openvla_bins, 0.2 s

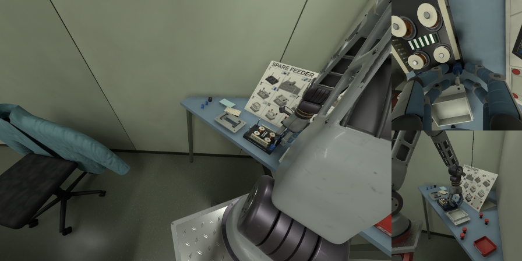R 418 42 621, -1 69 72, 89 -33 32, 29, tips 18 -22 147, 18 23 147, -18 21 146, -18 -21 146. Base. Camera 527, 0 -69 -73

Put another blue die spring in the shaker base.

128 127 127 128 128 128 57 128 128 128 128 128 128 128 128 128 128 128 128 128 128 128
